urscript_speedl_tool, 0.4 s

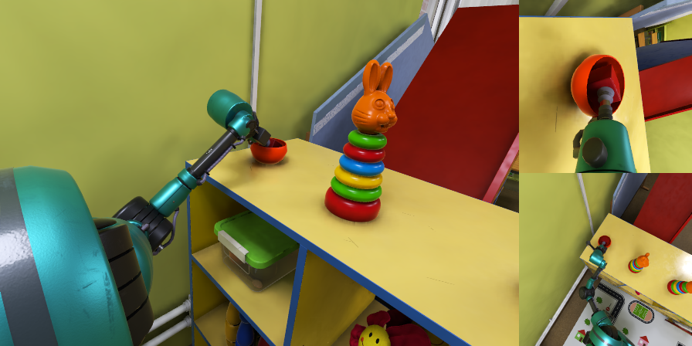R 33 214 693, 50 57 65, 46 -81 35, 40. Camera 1166, 3 40 92, 100 -7 0

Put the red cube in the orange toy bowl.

speedl(in_tool([0.002, 0.004, -0.019, 0.00, 0.00, 0.00]), a=5)
rq_move(0)
